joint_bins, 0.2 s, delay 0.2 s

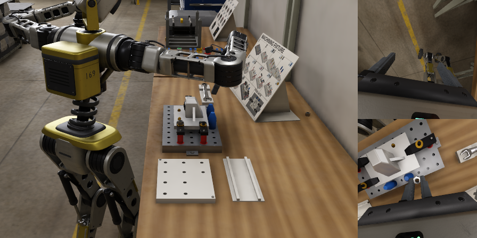R joints 70 89 -64 113 112 -94 -86, 319 -358 136, -12 31 -94, 93 36 0, 16. L joints 89 80 -70 126 101 -105 47, 322 321 182, 0 0 -100, 0 -100 0, 110. Torso joints 431. Base. Camera -1047 -1031 690, 78 48 -41, 53 -85 2

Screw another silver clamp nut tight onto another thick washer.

146 105 112 139 128 122 125 0 128 128 128 128 128 127 128 255 127 128 128 128
